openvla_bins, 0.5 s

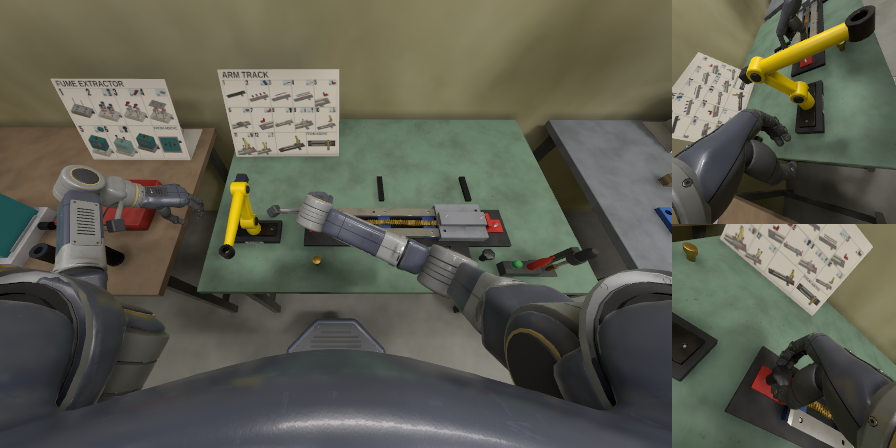R -67 -23 764, -2 48 88, 0 -88 48, 28, tips 15 26 124, 24 68 126, 6 69 125, -10 43 56, -22 42 50. L -428 -20 702, -1 47 88, -86 44 -24, 32, tips 15 -23 125, 23 -70 125, 6 -70 126, -10 -40 66, -21 -39 59. Base. Head 0 62. Camera 745, 0 -47 -88

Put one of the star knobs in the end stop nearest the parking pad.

128 132 136 128 128 128 35 127 128 129 128 127 128 128 128 128 128 128 128 128 128 128 128 128 128 128 128 128 86 128 128 128 128 128 128 128 128 128 128 128 128 128 128 128 128 128 128 128 128
